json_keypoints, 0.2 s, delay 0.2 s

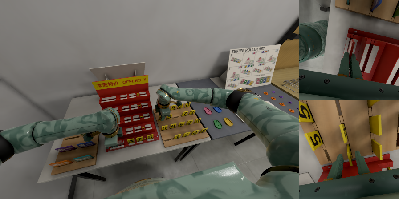R 447 -168 44, -1 0 -100, -100 0 1, 30. L 339 116 69, 0 11 -99, 100 0 0, 4. Base. Camera 118 -18 592, 66 -15 -74, -22 -98 0
{"right": {"points": [447.3, -168.5, 163.8, 471.6, -168.1, 43.7, 421.7, -168.4, 43.9]}, "left": {"points": [338.3, 102.7, 188.0, 350.5, 115.9, 68.7, 326.7, 115.9, 68.7]}, "base": [0.0, 0.0, 0.000]}

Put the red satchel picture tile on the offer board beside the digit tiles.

{"right": {"points": [447.0, -168.2, 163.9, 471.4, -167.8, 43.7, 421.5, -168.1, 44.0]}, "left": {"points": [337.6, 102.4, 177.6, 348.1, 116.6, 58.5, 328.1, 116.6, 58.4]}, "base": [0.2, 0.1, 0.000]}
